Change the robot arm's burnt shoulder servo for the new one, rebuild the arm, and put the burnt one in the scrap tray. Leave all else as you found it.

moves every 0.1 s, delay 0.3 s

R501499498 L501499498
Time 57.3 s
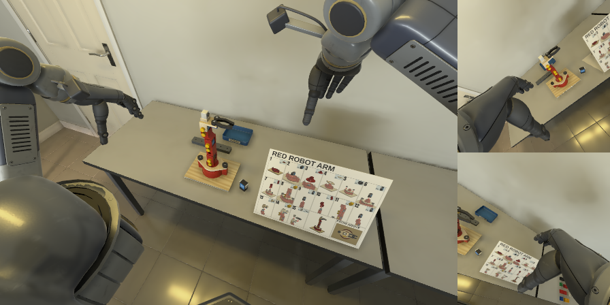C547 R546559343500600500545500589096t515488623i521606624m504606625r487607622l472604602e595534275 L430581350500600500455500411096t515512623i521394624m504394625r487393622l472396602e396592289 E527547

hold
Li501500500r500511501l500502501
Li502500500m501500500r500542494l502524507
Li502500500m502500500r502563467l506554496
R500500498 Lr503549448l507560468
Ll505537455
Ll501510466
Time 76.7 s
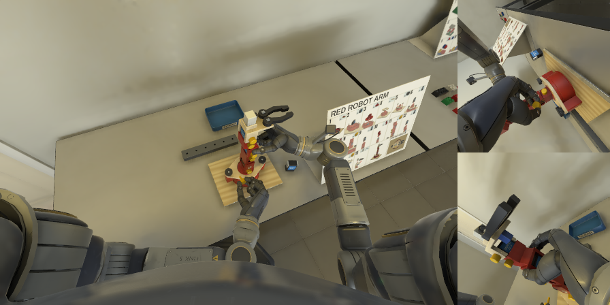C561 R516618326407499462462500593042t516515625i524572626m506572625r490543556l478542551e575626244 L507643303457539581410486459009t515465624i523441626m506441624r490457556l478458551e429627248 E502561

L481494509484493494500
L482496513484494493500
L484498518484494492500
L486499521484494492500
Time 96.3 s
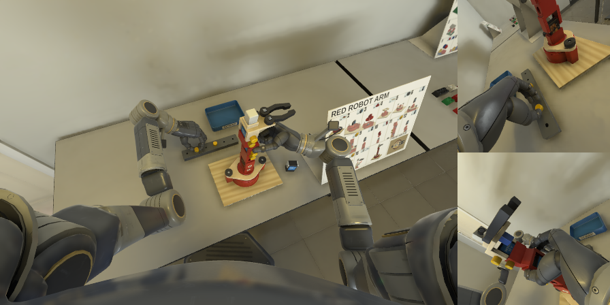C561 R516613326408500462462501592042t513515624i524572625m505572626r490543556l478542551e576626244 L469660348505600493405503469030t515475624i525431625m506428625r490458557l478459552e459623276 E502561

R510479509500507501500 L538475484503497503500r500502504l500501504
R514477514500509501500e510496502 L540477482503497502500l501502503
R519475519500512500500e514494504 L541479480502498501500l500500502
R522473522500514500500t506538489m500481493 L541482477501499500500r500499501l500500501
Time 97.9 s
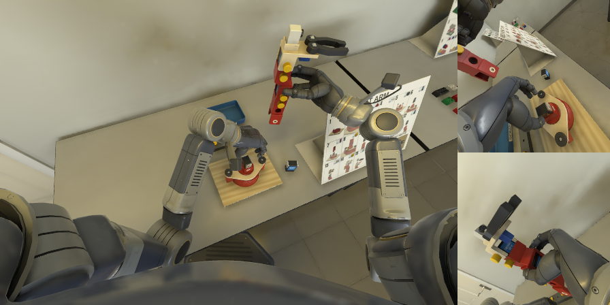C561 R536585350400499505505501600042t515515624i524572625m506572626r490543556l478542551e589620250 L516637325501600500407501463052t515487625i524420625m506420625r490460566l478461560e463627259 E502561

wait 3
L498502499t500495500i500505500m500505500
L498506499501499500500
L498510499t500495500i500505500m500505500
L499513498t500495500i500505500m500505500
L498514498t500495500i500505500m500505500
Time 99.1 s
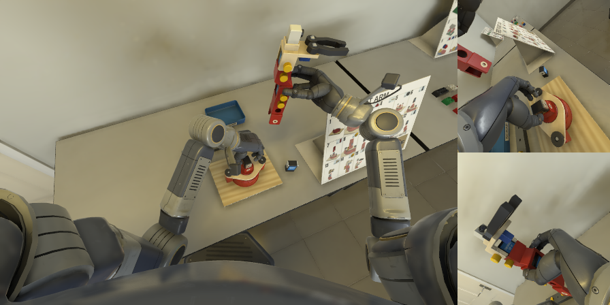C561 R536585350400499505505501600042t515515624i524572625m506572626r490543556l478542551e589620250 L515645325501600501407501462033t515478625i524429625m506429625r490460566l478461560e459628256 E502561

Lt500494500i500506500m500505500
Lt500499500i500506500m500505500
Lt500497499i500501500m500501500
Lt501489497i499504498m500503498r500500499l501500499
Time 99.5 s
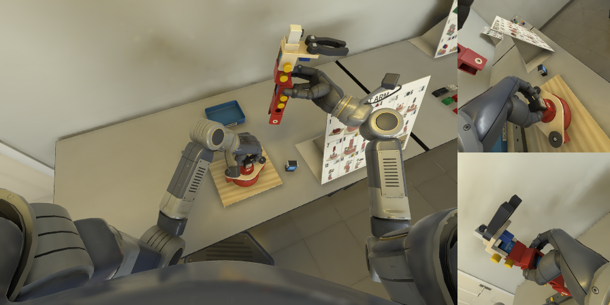C561 R536585350400499505505501600042t515515624i524572625m506572626r490543556l478542551e589620250 L515646325501600501407501462022t515473625i524435626m506435625r490460566l478461560e459628256 E502561

Lt502481494i498506497m500506497r500500497l501500497
L499499499t502477493i498510497m500509496
L499497499t502479493r500500497l501500497
L500494499r500500497l501500497
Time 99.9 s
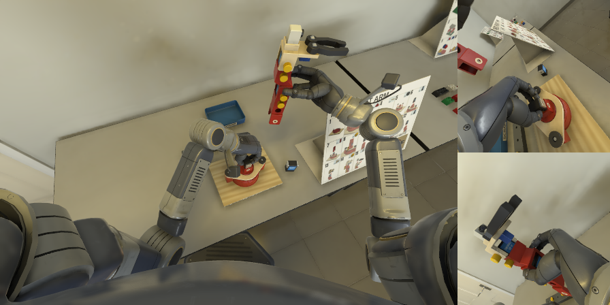C561 R536585350400499505505501600042t515515624i524572625m506572626r490543556l478542551e589620250 L515646325501600501407501462019t515471624i524436625m506436625r490460565l479461558e459628255 E502561

L500491499r500500497
L499488499r500500497l500500498
L499485500e510498505
L497484502r500499497l500499498
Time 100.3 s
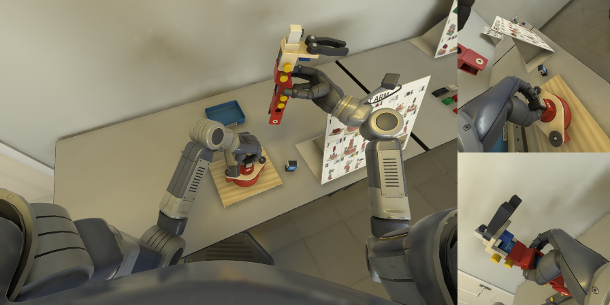C561 R536585350400499505505501600042t515515624i524572625m506572626r490543556l478542551e589620250 L515644325501600501407501462019t515470624i524436626m507436625r490460561l479461555e459628256 E502561

L494484505499499500500
L487487513498497500500
L481491522497496500500r500499499l500499499
L474498531496495499500
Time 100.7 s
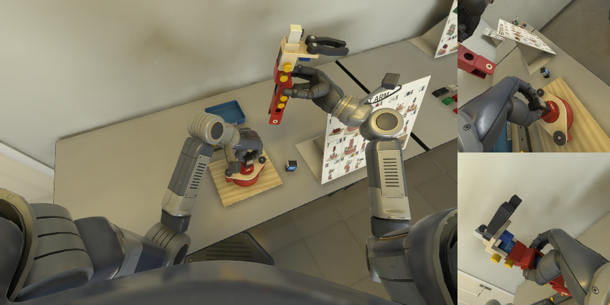C561 R536585350400499505505501600042t515515624i524572625m506572626r490543556l478542551e589620250 L514637326501600501408501462019t515470624i524436626m507436625r490460558l479460552e463627259 E502561

L468503537496493499500
L464506540496492500500r499499499l500499499
L464508540496492500500
L464511539496491500500
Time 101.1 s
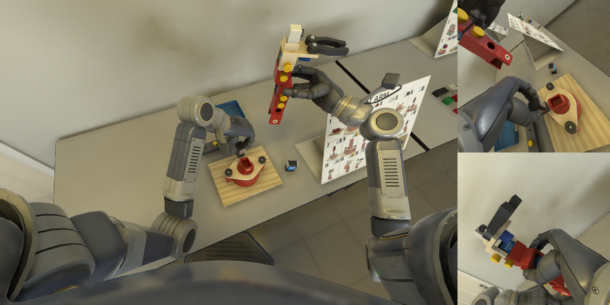C561 R536585350400499505505501600042t515515624i524572625m506572626r490543556l478542551e589620250 L505636337502600496410500455019t515470624i524436626m507436625r490459557l479459552e467624268 E502561

L463514537498491500500r500498499
L463517535500491501500
L463520534501491501500e495491519
L463522532503491501500e494493516
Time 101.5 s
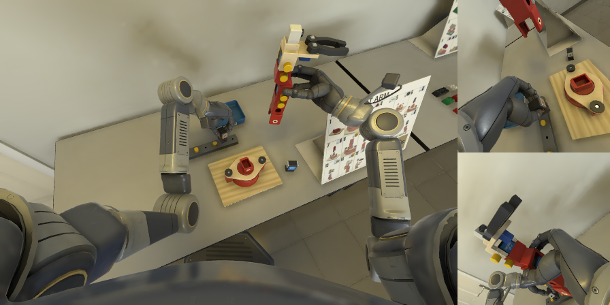C561 R536585349400499505505501600042t515515624i524572625m506572626r490543556l478542551e589620250 L490640354503599489417497445018t515470624i524436626m507436625r490458556l478458551e467620280 E502561

Rt504539489i498480494 L463523530505491502500
L467524526506492502500
L472524521507493502500
L480523514506495502500
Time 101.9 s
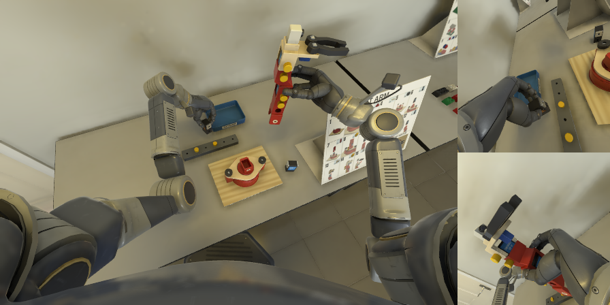C561 R536585349400499505505501600042t515515624i524572625m506572626r490543556l478542551e589620249 L472651371503600492426497432018t515470624i524436626m507436625r490457556l478458551e464616287 E502561

L488520508504497501500
L494515503503499501500
L499510500
L500506499
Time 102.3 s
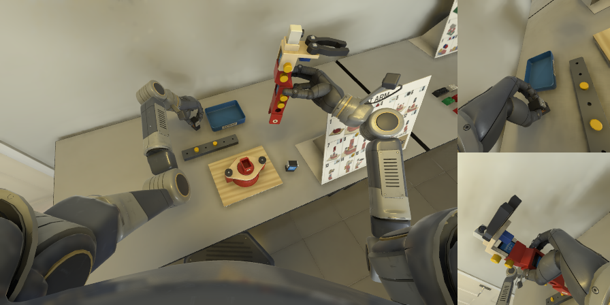C561 R536585349400499505505501600042t515515624i524572625m506572626r490543556l478542551e589620249 L463660378501600499431500427018t515470624i524436626m507436625r490457556l478458551e461616288 E502561

L500502499
hold
L500500499
hold
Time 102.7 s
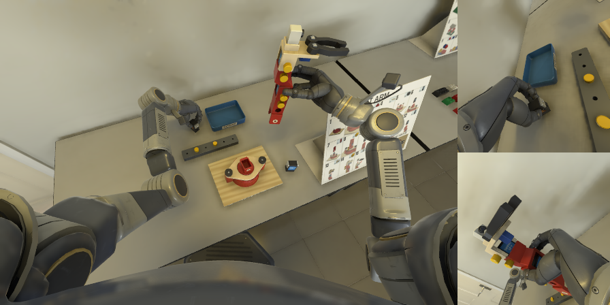C561 R536585349400499505505501600042t515515624i524572625m506572626r490543556l478542551e589620250 L462665379501600501432501427018t515470624i524436626m507436625r490457556l478458551e460617288 E502561

hold
Lt501490497i499505498m499505498
Lt501500500i500501500m500501500
Lt500501500i500498500m500498500
Lt500502500i500497500m500497500
Lt500503500i500496500m500496500
Lt500507500i500492500m500492500r500501502l500501501
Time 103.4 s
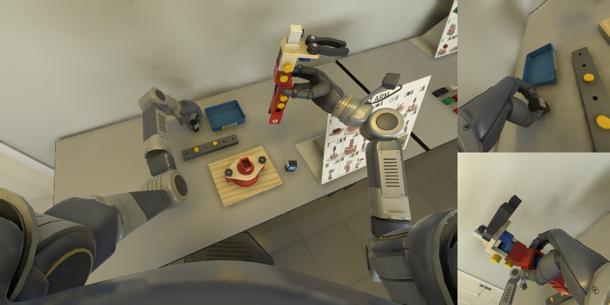C561 R536585349400499505505501600042t515515624i524572625m506572626r490543556l478542551e589620250 L462665379501600501432501427022t515472625i524436626m507436625r490457556l478458551e460617288 E502561

Lt500513500i500486500m500487500r500504504l501502505
Lm500489500r500501505l500501504
Lr500501503l501502504
Lr500499504l500501504
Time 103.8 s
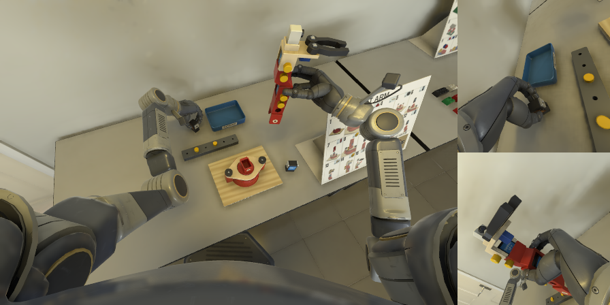C561 R536585349400499505505501600042t515515624i524572625m506572626r490543556l478542551e589620249 L462665379501600501432501427038t515480625i524426626m507426625r490458558l478460552e460617288 E502561

Ll501501504
Lr500499503
L499498499r500500502
L499494499
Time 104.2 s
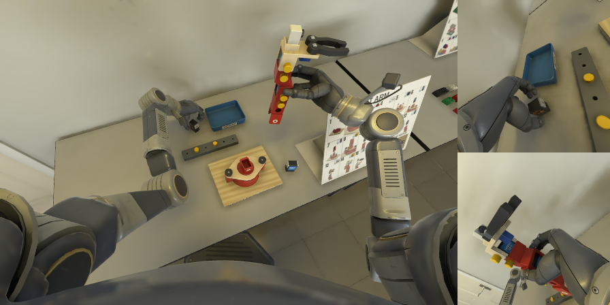C561 R536585349400499505505501600042t515515624i524572625m506572626r490543556l478542551e589620249 L462665379501600501432501427051t515486625i524419626m507420625r490459562l478461557e460617288 E502561

L500489498r500501501
L500484496r500501501
Rt506539489 L501481490502499498500
L503479481504498497500
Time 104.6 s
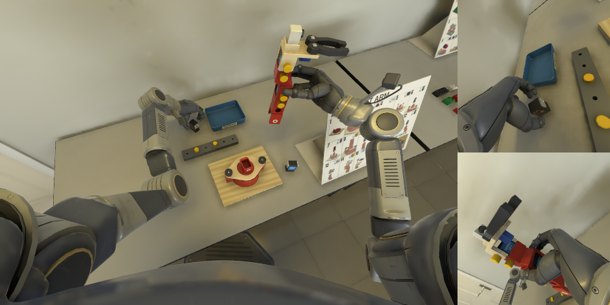C561 R536585349400499505505501600042t515515624i524572625m506572626r490543556l478542551e589620249 L462663379501600501432501427052t515487625i524419626m507420625r490459565l479461559e460617288 E502561

L506482470506497495500
L509486459507496493500
L511488452508495492500
L514489449509495492500
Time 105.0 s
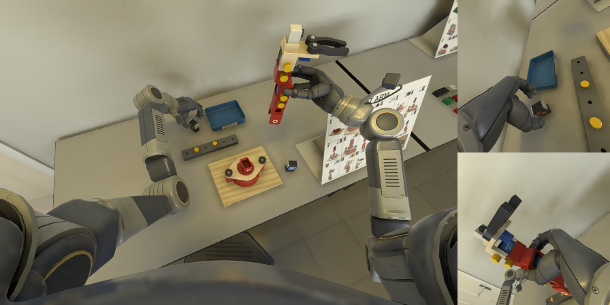C561 R536585349400499505505501600042t516515624i524572625m506572626r490543556l478542551e589620249 L464654371505600507434508425052t515487625i524419626m507420625r490460566l479461559e461622278 E502561

L517490448509494492500
L521489450508494492500
L525488453507493492500
R499499499 L529489455505492492500
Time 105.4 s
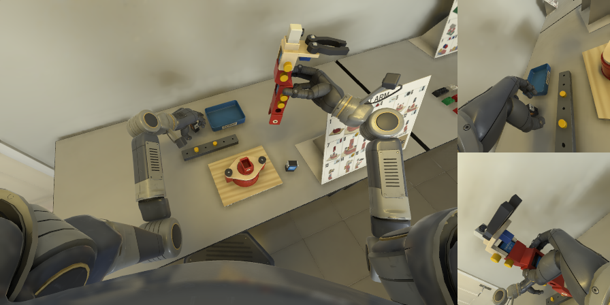C561 R536585349400499505505501600042t516514624i524572625m506572626r490543556l478542551e589620250 L470650353513597519441523423052t515487625i524419626m507420625r490460566l479461559e451629248 E502561

L535490459503492492500
L540491464502492493500
L545493470500491495500
L549494477497490496500
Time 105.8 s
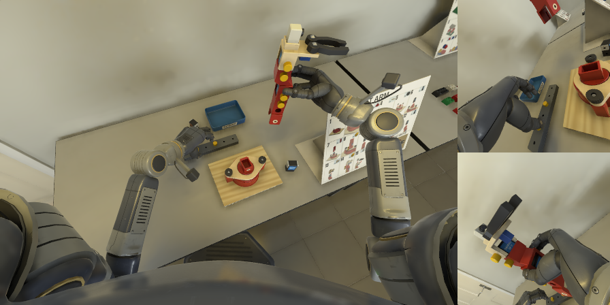C561 R536585350400499505505501600042t516514624i524572625m506572626r490543556l478542551e589620250 L482645334521593530453537420052t515487625i524419626m507420625r490460566l479461559e433624226 E502561

L551496484495490497500
L552500490494490499500
L553503496493490501500
L554505501492490502500
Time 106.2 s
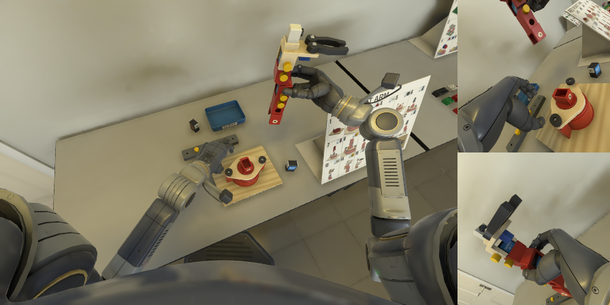C561 R536585350400499505505501600042t516514624i524572625m506572626r490543556l478542551e589620250 L502642322523592532468538413052t515487625i524419626m507420625r490460566l479461559e434625227 E502561

L553508506491490503500
L552510510490490504500
L551512512489491504500e553486554
Rt504539489 L550514514489492505500
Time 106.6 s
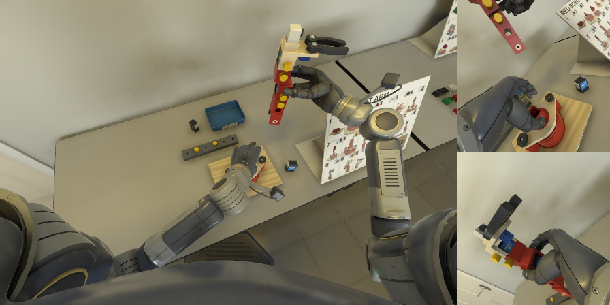C561 R536585350400499505505501600042t516514624i524572625m506572626r490543556l478542551e589620250 L529645322516596523483526405052t515487625i524419626m507420625r490460566l479461559e448629253 E502561

L547514514490492505500
L540513514492493505500
L530510511493495504500
L519507508495496502500
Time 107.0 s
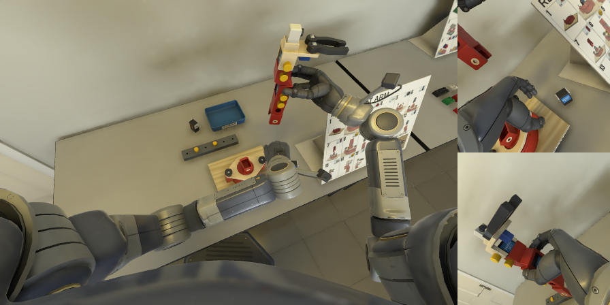C561 R536585350400499505505501600042t516514624i524572625m506572626r490543556l478542551e589620250 L550651328506599509495509401052t515487625i524419626m507420625r490460566l479461559e472621274 E502561

L510504504497498501500
hold
hold
hold
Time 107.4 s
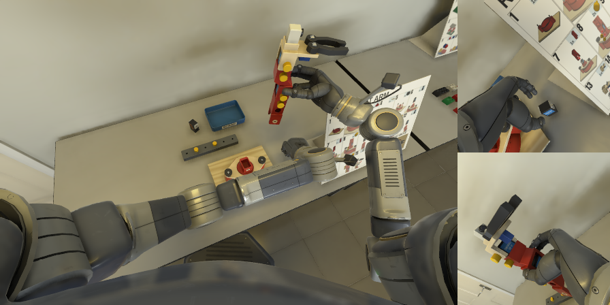C561 R536585349400499505505501600042t516514624i524572625m506572626r490543556l478542551e588620250 L560655331500600501501501400052t515487625i524419626m507420625r490460566l479461559e485612279 E502561

hold
L499502500t500495500i500505500m500505500
L499506500
L499510499500501500500t500495500i500505500m500505500
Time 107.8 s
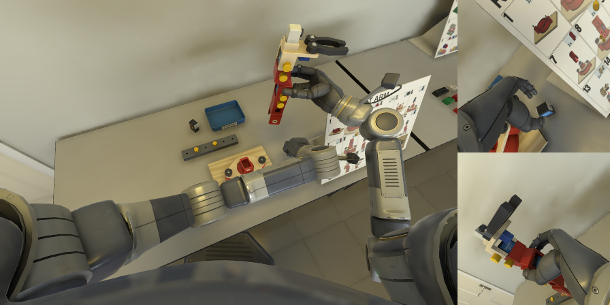C561 R536585349400499505505501600042t516514624i524572625m506572626r490543556l478542551e589620250 L560655331501600501501501400052t515487625i524419626m507420625r490460566l479461559e485612279 E502561

L499513499t500496500i500505500m500505500
L499515500500501500500t500496500i500506500m500505500
L499515500t500496500i500506500m500505500
L499512499500501500500t500495500i500506500m500505500
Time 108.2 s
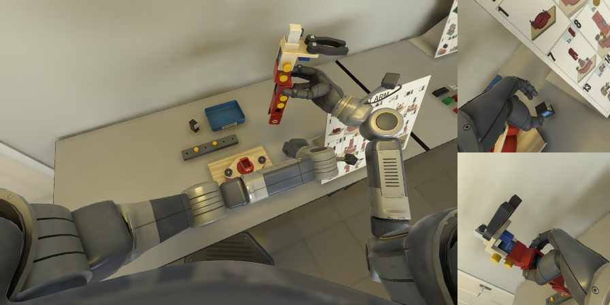C561 R536585350400499505505501600042t516514624i524572625m506572626r490543556l478542551e589620250 L560658331501600500500500400041t515482625i524425626m507425625r490460566l479461559e485612279 E502561

L499507499t500495500i500506500m500505500
L499503499t500495500i500506500m500505500
Lt500495500i500506500m500505500
Lt500495500i500506500m500505500
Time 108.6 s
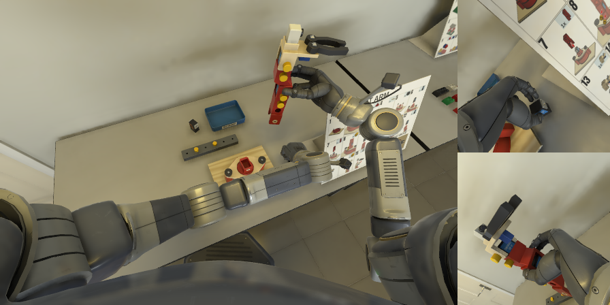C561 R536585350400499505505501600042t516514624i524572625m506572626r490543556l478542551e589620250 L560665332500600500498500400027t515476625i524434626m507433625r490460566l479461559e485612278 E502561

Lt499500500i500501500m500505500
Lt500492498i499504499m500503499
Lt501483495i499507497m499505497r500500497l500499498
L499499499t502477492i498510496m499508495l501500497
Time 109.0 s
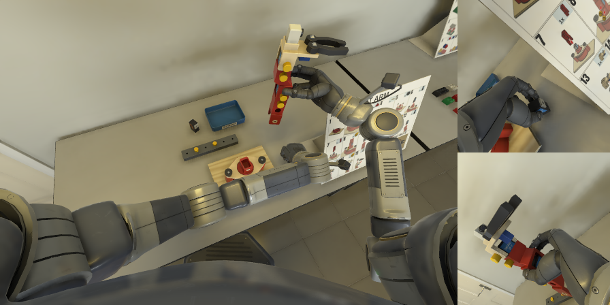C561 R536585350400499505505501600042t516514624i524572625m506572626r490543556l478542551e589620250 L560665332500600500498500400021t515474625i524438626m507438626r490460566l479461559e485612278 E502561

L499498499t502479493r500500497l501500497
L499493499t502479493i498512496m500510496r500500497l501500497
L498489499501501500500t502480494r500500497
L496485499501503499500r500500497l500500498
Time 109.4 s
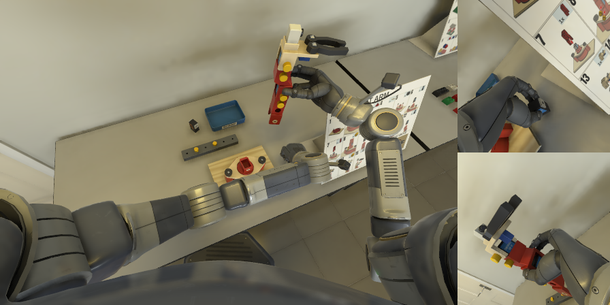C561 R536585350400499505505501600042t516514624i524572625m506572626r490543556l478542551e589620250 L560665332500600500498500400019t515471624i524438626m506437625r490460563l479461557e484612278 E502561

L492484498501505499500r500500497l500500498
Rt503539489 L488485496502509499500
L485486493502512499500
L483486491502515499500r499499498l500499499
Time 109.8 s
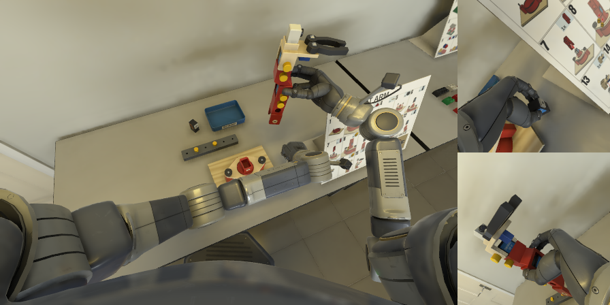C561 R536585349400499505505501600042t516514624i524572625m506572626r490543556l478542551e589620250 L559659332501600501494502400018t515472624i524438625m507438625r491460559l479461554e481614278 E502561

L483485489503517500500
L483483488503518500500
L484481487502518500500r500498499l500499499
L484479486501518500500
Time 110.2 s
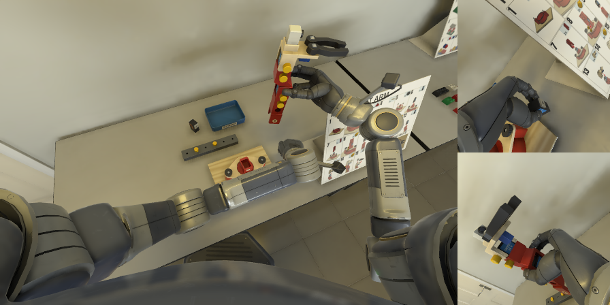C561 R536585349400499505505501600042t514514624i524572625m506572626r490543556l478542551e589620250 L552653328503600505472505404018t515472624i524438625m507438625r490459557l479460552e470621275 E502561

L483477487501519501500
L481478489500519501500
L479479491500518501500
Rt506539489 L475482494500518502500
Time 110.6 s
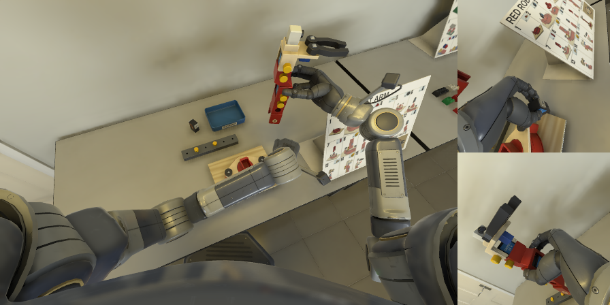C561 R536585350400499505505501600042t514514624i524572625m506572626r490543556l478542551e589620250 L546646323504600506450508414018t515472624i524438625m507438625r490458556l478459551e461625270 E502561

L472485497499518502500t503479493l500499500
L470488501499518502500
L467492504499518502500
L466496507498517502500
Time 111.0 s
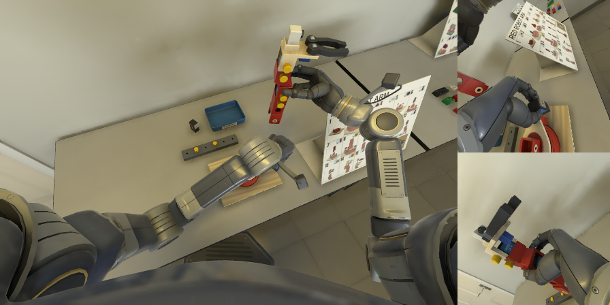C561 R536585350400499505505501600042t514514624i524572625m506572626r490543556l478542551e589620250 L536637320504600505428506431018t515472624i524438625m507438625r490457556l478459551e455627268 E502561

L468500507498516502500
L474503507499513501500
L480505505499509501500
L488505502
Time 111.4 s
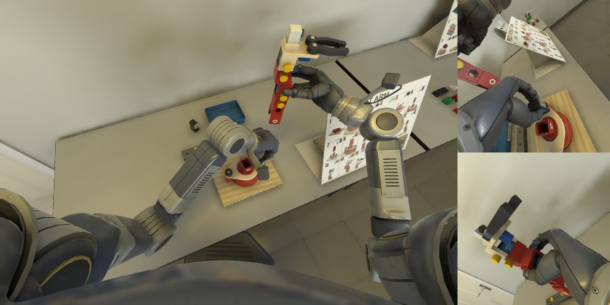C561 R536585350400499505505501600042t515514624i524572625m506572626r490543556l478542551e589620250 L521635323502600502411503455018t515471624i524438625m507438625r490457556l478458551e451627267 E502561

L495504501500501501500
hold
L499500499500500500500
hold
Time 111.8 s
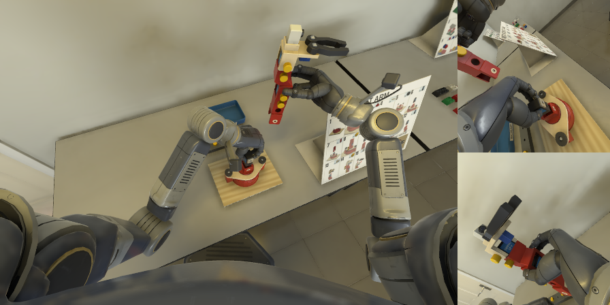C561 R536585350400499505505501600042t515514624i524572625m506572626r490543556l478542551e589620250 L516637325501600501407502463018t515471624i524438625m507438625r490457556l478458551e450627266 E502561

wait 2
L500500499499500500500
L500502499
L499503499499499499500
L498503498
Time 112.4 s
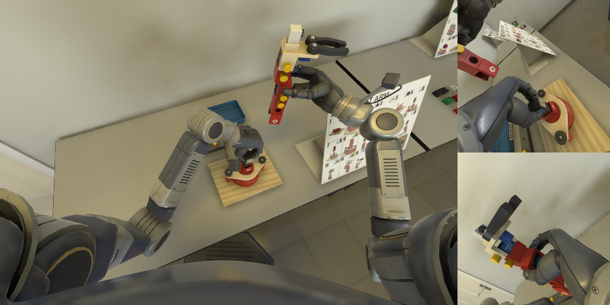C561 R536585350400499505505501600042t515514624i524572625m506572626r490543556l478542551e589620250 L515637325501600500407501463018t515471624i524438625m507438625r490457556l478458551e450627266 E502561

L499503499
L499504499
L499504499
L499504499
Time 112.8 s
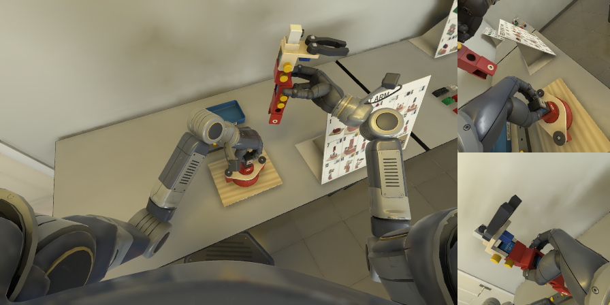C561 R536585350400499505505501600042t515514624i524572625m506572626r490543556l478542551e589620250 L515639325502600500408501462018t515471624i524438625m507438625r490457556l478458551e449628265 E502561

L499505499
L499505499
L499505499
L499505499
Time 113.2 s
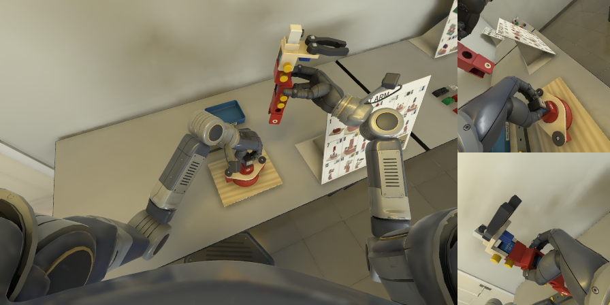C561 R536585350400499505505501600042t515514624i524572625m506572626r490543556l478542551e589620250 L515642325502600499408501462018t515471624i524438625m507438625r490457556l478458551e449628264 E502561

L500504499
L500504499
L499505499
L499505499
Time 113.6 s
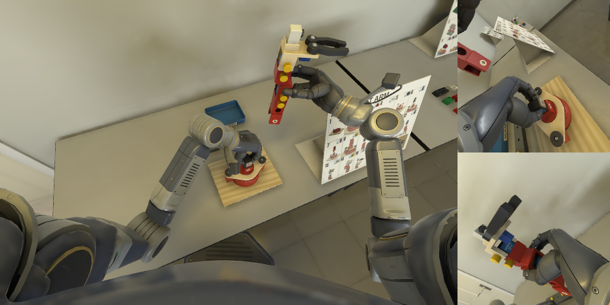C561 R536585350400499505505501600042t515514624i524572625m506572626r490543556l478542551e589620250 L515644325502600499408501462018t515471624i524438625m507438625r490457556l478458551e449628263 E502561

L499504499
L499502499
hold
hold
